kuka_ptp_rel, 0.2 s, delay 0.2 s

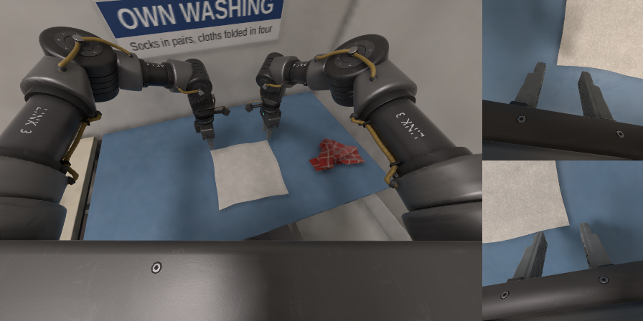R joints 95 0 -126 55 -64 27 -134, 625 -116 868, -7 -1 -100, 97 22 -7, 43. L joints 97 11 -119 80 -64 15 -98, 566 132 869, -7 -2 -100, -97 -22 7, 43. Torso joints 733. Base. Head 0 57. Camera 119 0 1415, 54 0 -84, 0 -100 0

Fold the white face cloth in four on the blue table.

R: PTP_REL {A1 -1.28, A2 -0.20, A3 -0.28, A4 -0.48, A5 0.81, A6 -0.71, A7 0.15}
L: PTP_REL {A1 -1.31, A2 -0.46, A3 -0.45, A4 -0.99, A5 0.76, A6 -0.68, A7 -0.30}
